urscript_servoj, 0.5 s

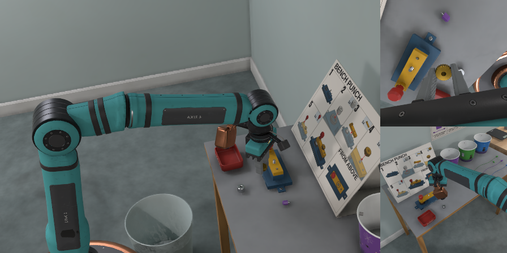R joints -27 4 100 0 76 -135, 623 284 100, 0 1 -100, -32 -95 -1, 27. Camera 828 -880 1228, -26 73 -63, 96 25 -11
servoj([-0.4664, 0.0625, 1.7440, 0.0057, 1.3271, -2.3516])
rq_move(192)

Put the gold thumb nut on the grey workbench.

servoj([-0.3189, -0.0644, 1.9183, 0.0011, 1.2848, -2.4971])
rq_move(255)
